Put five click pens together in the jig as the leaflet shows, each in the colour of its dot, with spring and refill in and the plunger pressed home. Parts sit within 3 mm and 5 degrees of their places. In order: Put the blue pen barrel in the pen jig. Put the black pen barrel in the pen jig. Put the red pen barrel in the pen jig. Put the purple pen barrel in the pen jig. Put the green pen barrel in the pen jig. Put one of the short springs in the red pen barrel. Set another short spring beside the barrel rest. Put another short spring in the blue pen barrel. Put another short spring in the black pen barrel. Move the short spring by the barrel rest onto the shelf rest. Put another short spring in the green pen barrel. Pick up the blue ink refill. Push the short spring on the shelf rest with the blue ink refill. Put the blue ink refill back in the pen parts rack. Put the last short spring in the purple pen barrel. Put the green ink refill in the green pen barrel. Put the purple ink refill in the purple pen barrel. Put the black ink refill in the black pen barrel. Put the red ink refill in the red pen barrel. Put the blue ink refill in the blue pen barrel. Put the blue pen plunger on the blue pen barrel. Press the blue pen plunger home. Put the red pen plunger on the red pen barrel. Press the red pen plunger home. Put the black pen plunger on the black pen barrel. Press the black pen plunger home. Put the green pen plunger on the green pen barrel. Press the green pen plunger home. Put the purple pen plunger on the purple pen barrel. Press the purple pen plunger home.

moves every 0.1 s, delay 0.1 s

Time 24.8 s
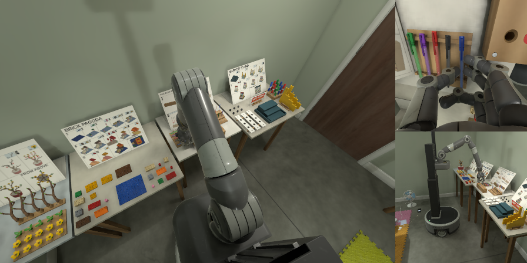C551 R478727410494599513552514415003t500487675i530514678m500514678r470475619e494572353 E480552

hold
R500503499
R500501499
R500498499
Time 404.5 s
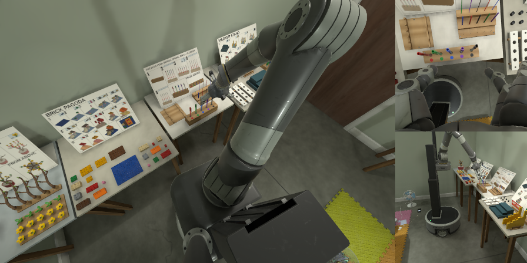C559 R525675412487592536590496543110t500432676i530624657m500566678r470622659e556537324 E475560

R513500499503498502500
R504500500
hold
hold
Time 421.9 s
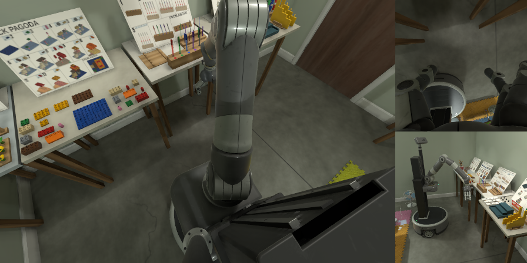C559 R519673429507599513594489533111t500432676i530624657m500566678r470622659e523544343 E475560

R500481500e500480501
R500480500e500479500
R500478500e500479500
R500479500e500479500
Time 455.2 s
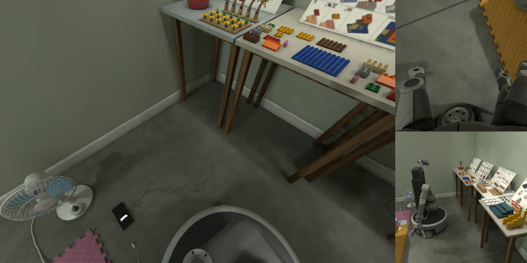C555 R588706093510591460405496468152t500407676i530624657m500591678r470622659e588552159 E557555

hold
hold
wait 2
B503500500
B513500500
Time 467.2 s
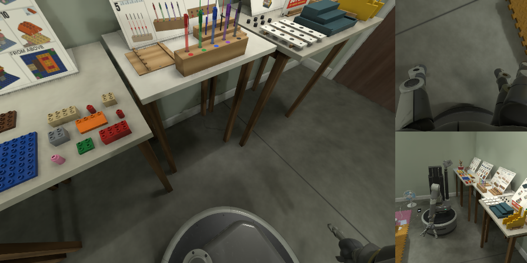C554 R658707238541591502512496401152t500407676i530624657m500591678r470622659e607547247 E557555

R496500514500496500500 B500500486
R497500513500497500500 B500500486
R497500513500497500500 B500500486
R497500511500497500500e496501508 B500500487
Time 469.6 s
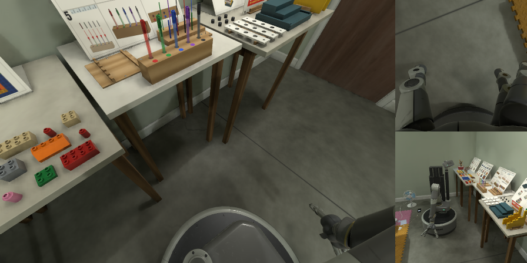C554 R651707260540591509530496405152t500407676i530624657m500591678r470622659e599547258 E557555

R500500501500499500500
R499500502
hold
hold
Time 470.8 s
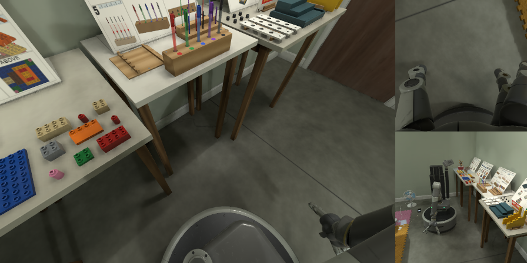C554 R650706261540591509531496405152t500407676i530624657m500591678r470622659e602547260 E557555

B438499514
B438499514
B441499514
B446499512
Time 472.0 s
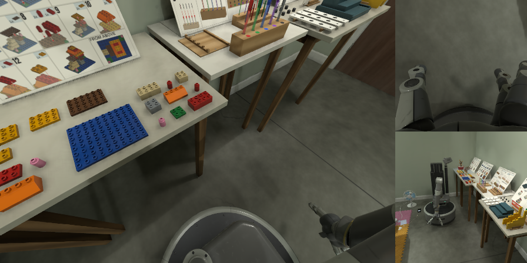C554 R650706261540591509531496405152t500407676i530624657m500591678r470622659e599547259 E557555

B494500501
B483500503
B470500504
B458500506
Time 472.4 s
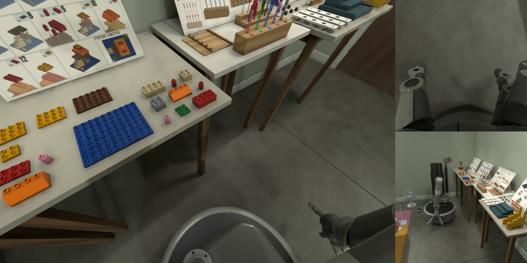C554 R650707261540591509531496405152t500407676i530624657m500591678r470622659e600547259 E557555

B448500508
B442499509
B439499509
B439500508
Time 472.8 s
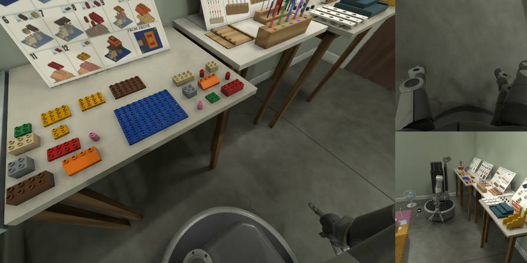C554 R650706261540591509531496405152t500407676i530624657m500591678r470622659e602547260 E557555

B442500507
B448500509
B457500507
B469500505
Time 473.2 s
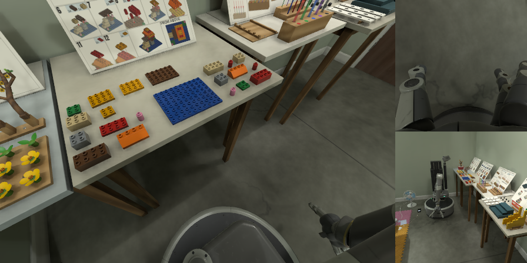C554 R651706261540591510531496405152t500407676i530624657m500591678r470622659e599547259 E557555

B482500503
hold
hold
hold
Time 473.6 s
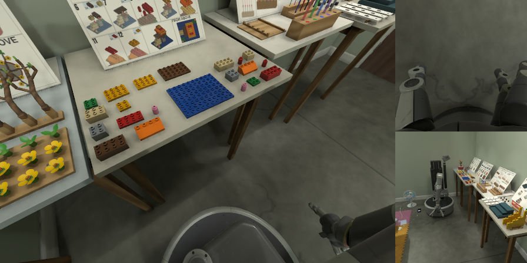C554 R650706261540591510531496405152t500407676i530624657m500591678r470622659e599547259 E557555

hold
hold
R500497500
R500494500e500494500
R500491500e501491501
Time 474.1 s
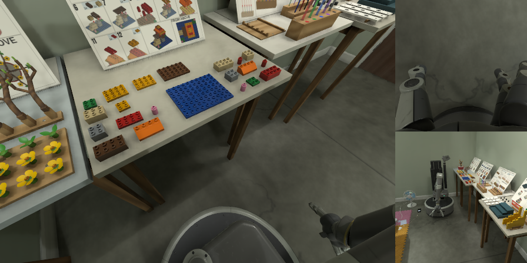C554 R651706261540591510531496405152t500407676i530624657m500591678r470622659e599547258 E557555

R500489500e501488502
R500485500e501485501
R500482500e501482500
R500479500e500479499
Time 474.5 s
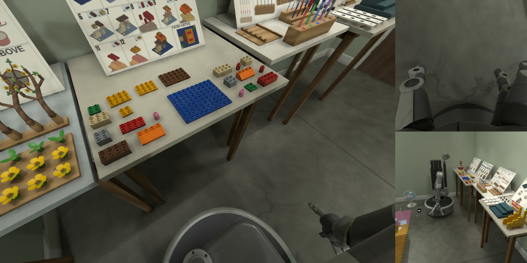C554 R650706261540591509531496405152t500407676i530624657m500591678r470622659e599548259 E557555

R500477500e498477499
R500474500e496475497
R500477500e498477498
R500479500e500479499
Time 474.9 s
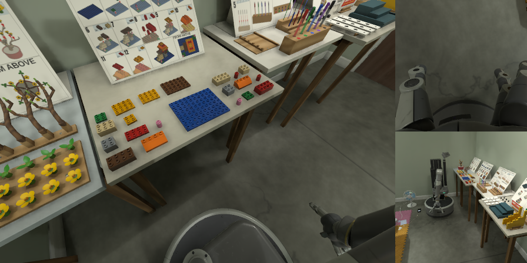C554 R650705261540591509531496405152t500407676i530624657m500591678r470622659e598546258 E557555

R500480501e500480501
R500478500e499479500
R500480500e501480500
R500480500e501480500
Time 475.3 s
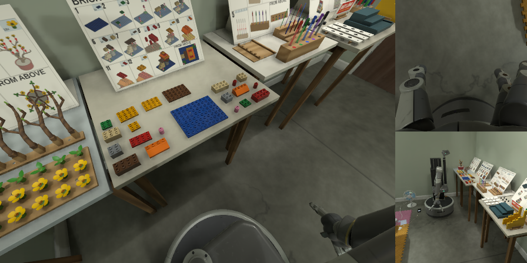C554 R651704261540591509531496405152t500407676i530624657m500591678r470622659e598546258 E557555

R500480500e500480500
R500480499e500480500
R500479499e500479500
R500480500e501480500
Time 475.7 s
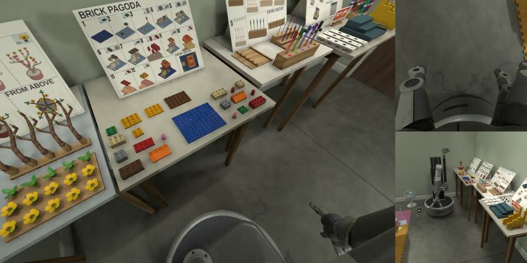C554 R650705261540591509531496405152t500407676i530624657m500591678r470622659e598546257 E557555

R500481500e501481501
R500479500e500480500
R500479500e500479500
R500480500e501480500
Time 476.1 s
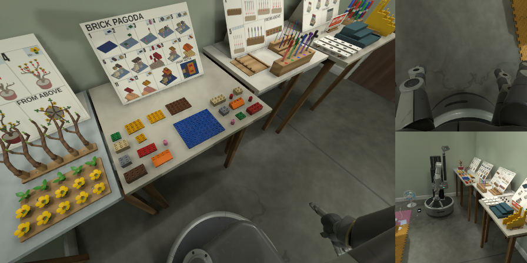C554 R651705261540591510531496405152t500407676i530624657m500591678r470622659e598547257 E557555

R500479500e500479500
R500479500e500479500
R500480500e500480501
R500479500e499479500
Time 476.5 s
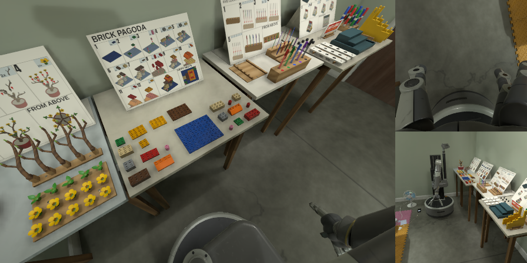C554 R651705261540591509531496405152t500407676i530624657m500591678r470622659e598545257 E557555

R500479500e500479499
R500480500e501480500
R500479500e500479500
R500478500e499478500
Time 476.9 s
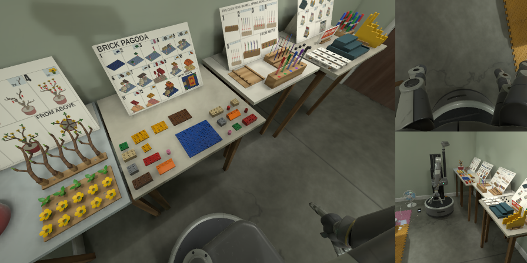C554 R650705261540591509531496405152t500407676i530624657m500591678r470622659e598545257 E557555

R500480501e500480501
R500480500e500480500
R500481500e501481500
R500480500e501480500
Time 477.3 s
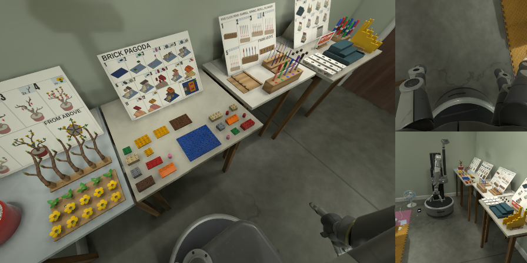C554 R650705261540591509531496405152t500407676i530624657m500591678r470622659e598546257 E557555

R500479500e500479500
R500479500e500479500
R500479500e500480500
R500480500e500480500
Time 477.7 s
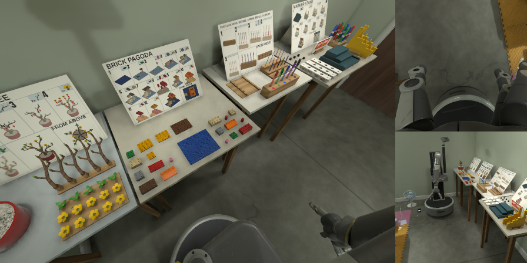C554 R650705261540591509531496405152t500407676i530624657m500591678r470622659e598547257 E557555

R500480499e500480500
R500480500e500480500
R500480500e500480500
R500480500e500480500
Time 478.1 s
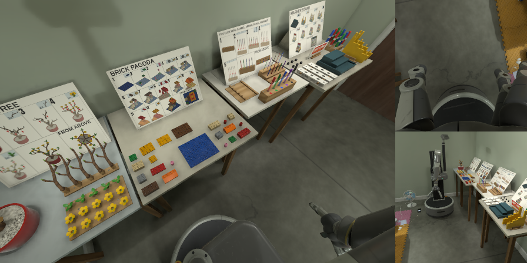C554 R650705261540591510531496405152t500407676i530624657m500591678r470622659e598546257 E557555

R500481500e501481501
R500483500e503483503
R500487500e504486504
R500491500e502490502
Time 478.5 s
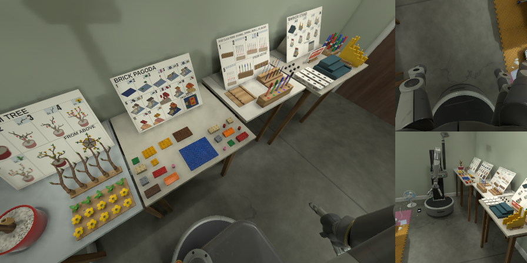C554 R650706261540591509531496405152t500407676i530624657m500591678r470622659e598547258 E557555

R500493500e500494500
hold
hold
hold
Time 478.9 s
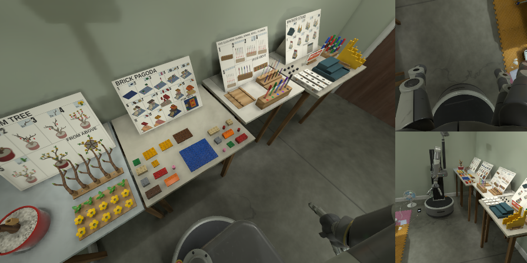C554 R650707261540591509531496405152t500407676i530624657m500591678r470622659e599547259 E557555

hold
hold
R500497500
R500494500e500494500
R500490500e501490501
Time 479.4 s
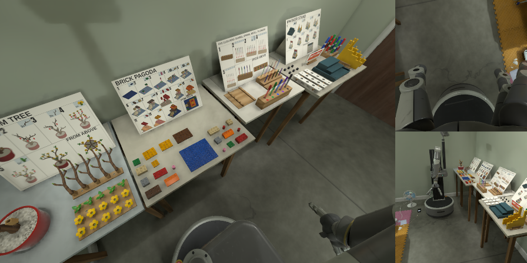C554 R650706261540591509531496405152t500407676i530624657m500591678r470622659e599547258 E557555

R500487500e501487501
R500484500e501484500
R500481500e501481500
R500478500e499478499
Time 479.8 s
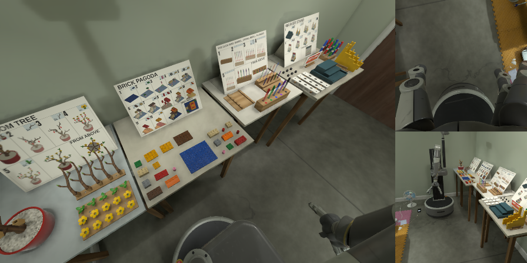C554 R650706261540591510531496405152t500407676i530624657m500591678r470622659e599548258 E557555

R500475500e497476497
R500475500e497476497
R500477500e498478499
R500480500e500480500
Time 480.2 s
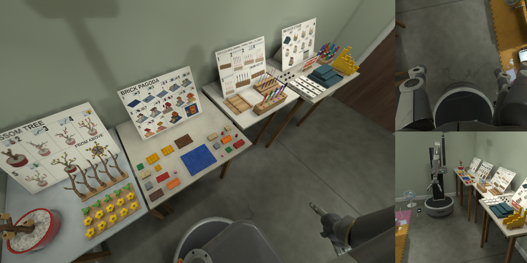C554 R651705261540591510531496405152t500407676i530624657m500591678r470622659e598547258 E557555

R500480500e500480500
R500480500e500480500
R500479500e500479499
R500480500e501480500
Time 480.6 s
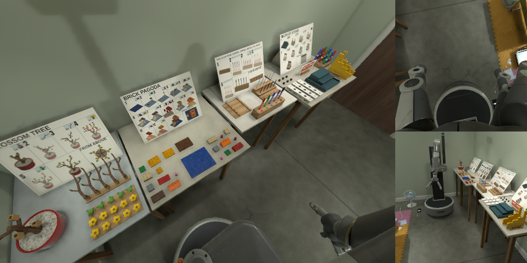C554 R650705261540591509531496405152t500407676i530624657m500591678r470622659e598546257 E557555

R500480499e500480501
R500480500e500480501
R500479500e500479500
R500479500e500480500
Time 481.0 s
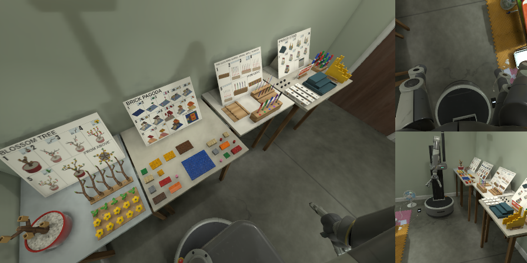C554 R650705261540591510531496405152t500407676i530624657m500591678r470622659e598547258 E557555

R500480500e501480500
R500479500e500479500
R500479500e500480500
R500479500e499479499
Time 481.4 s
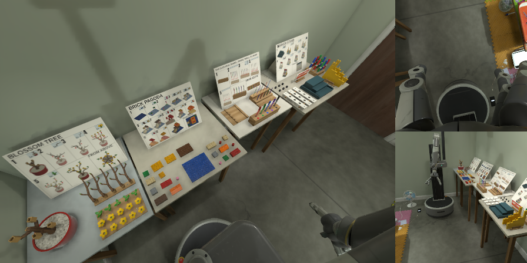C554 R651705261540591509531496405152t500407676i530624657m500591678r470622659e598547258 E557555

R500481500e501481500
R500480500e500480500
R500480500e500480500
R500480500e500480500
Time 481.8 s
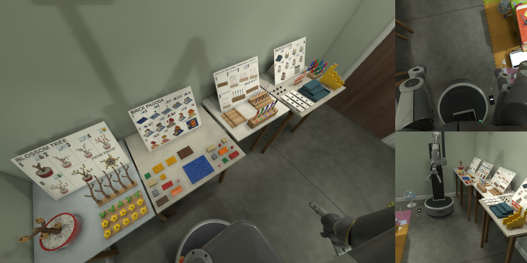C554 R650705261540591509531496405152t500407676i530624657m500591678r470622659e598546257 E557555

R500480500e500480500
R500480500e500480500
R500479500e500480500
R500479500e500479500
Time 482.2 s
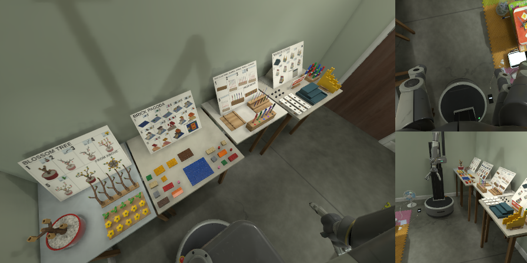C554 R650705261540591509531496405152t500407676i530624657m500591678r470622659e598545257 E557555

R500479500e500480500
R500480500e500480500
R500481500e501481501
R500480500e501480501
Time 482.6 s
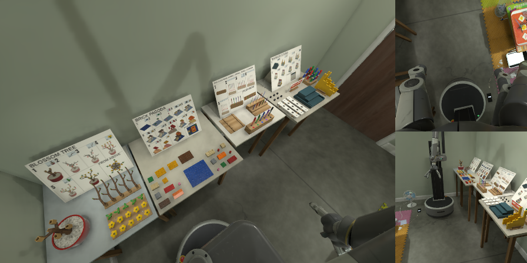C554 R650705261540591509531496405152t500407676i530624657m500591678r470622659e598546257 E557555

R500478500e500479500
R500478500e500478499
R500480499e501480500
R500480500e500480501
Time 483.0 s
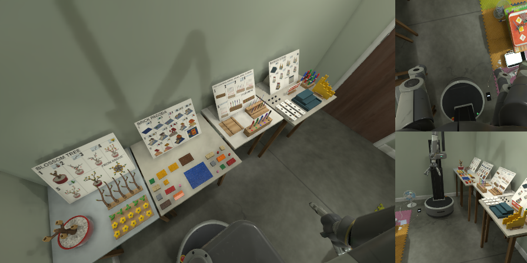C554 R650705261540591510531496405152t500407676i530624657m500591678r470622659e598547257 E557555

R500480500e500480501
R500483500e502482502
R500486500e504486504
R500490500e503489502
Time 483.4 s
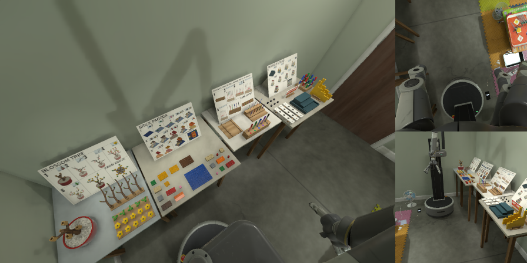C554 R651706261540591509531496405152t500407676i530624657m500591678r470622659e598547258 E557555

R500493500e501493500
hold
hold
hold
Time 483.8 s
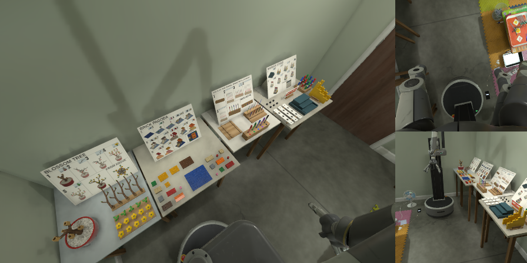C554 R650707261540591509531496405152t500407676i530624657m500591678r470622659e599547259 E557555

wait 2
E496500
E479501
E451502
E419503
